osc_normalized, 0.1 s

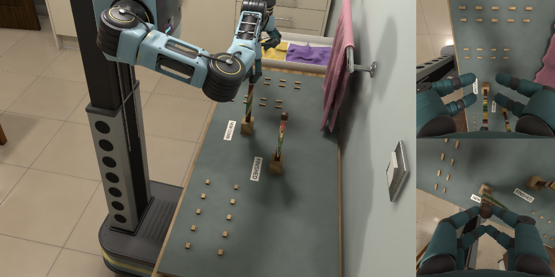R 347 66 244, 0 0 -100, 51 -86 0, 16, tips 18 -16 130, 19 17 130, -19 6 127, -19 -6 127. L 353 254 247, 0 0 -100, 100 6 0, 26, tips 19 21 109, 19 -21 109, -19 -21 109, -19 21 109. Base. Camera 527 -1064 976, -20 73 -66, 96 27 2

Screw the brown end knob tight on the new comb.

[0.000, 0.000, 0.000, 0.001, -0.005, -0.008, 0.98, 0.000, 0.000, 0.000, 0.000, 0.009, 0.003, 0.000, 0.006, 0.004, 0.000, 0.000, 0.000, 0.000, 0.000, 0.000, 0.000, 0.000, 0.000, 0.52, 0.000, 0.000, 0.000, 0.000, 0.000, 0.000, 0.000, 0.000, 0.000, 0.000, 0.000, 0.000, 0.000, 0.000, 0.000]
